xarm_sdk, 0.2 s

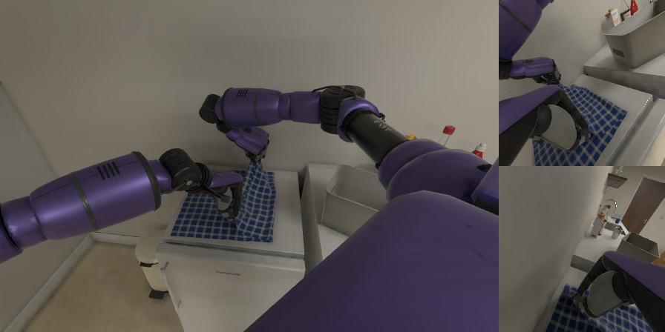R 827 -650 142, 22 -24 -95, -75 -67 0, 0, tips 26 71 216, 29 95 217, 12 79 110, -18 75 98, -39 73 89. L 614 -371 103, -6 -7 -100, -43 90 -3, 0, tips 27 -70 216, 30 -94 218, 12 -79 110, -18 -75 98, -39 -73 89. Head -38 34. Camera 113 -55 729, 65 -51 -57, -61 -79 1
right.set_servo_cartesian([826.9, -649.6, 141.9, -179.9, -19.0, -48.2])
right.set_gripper_position(0)
right.move_thumb(26.2, 70.9, 215.6)
right.move_index(28.7, 95.3, 217.4)
right.move_middle(11.8, 79.0, 109.7)
right.move_ring(-17.8, 74.6, 97.8)
right.move_little(-38.8, 73.4, 88.9)
left.set_servo_cartesian([613.5, -371.1, 102.9, -178.0, -5.0, -154.6])
left.set_gripper_position(0)
left.move_thumb(26.7, -69.8, 216.3)
left.move_index(30.1, -93.8, 218.4)
left.move_middle(11.6, -79.0, 110.0)
left.move_ring(-17.9, -75.3, 98.0)
left.move_little(-38.8, -73.0, 88.6)
head.move(-37.9, 34.0)

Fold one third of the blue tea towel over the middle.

right.set_servo_cartesian([822.7, -655.5, 148.8, -179.9, -18.7, -47.6])
right.move_thumb(29.1, 95.5, 206.4)
right.move_index(32.9, 72.2, 208.1)
right.move_middle(11.7, 79.1, 109.7)
right.move_ring(-18.1, 75.2, 97.1)
right.move_little(-38.0, 73.3, 89.0)
left.set_servo_cartesian([598.9, -379.7, 121.1, -178.9, -6.6, -153.0])
left.move_thumb(29.5, -97.0, 205.9)
left.move_index(33.8, -68.1, 207.1)
left.move_middle(11.6, -79.0, 109.9)
left.move_ring(-18.3, -75.9, 97.6)
left.move_little(-38.0, -72.9, 88.5)
head.move(-37.9, 33.8)
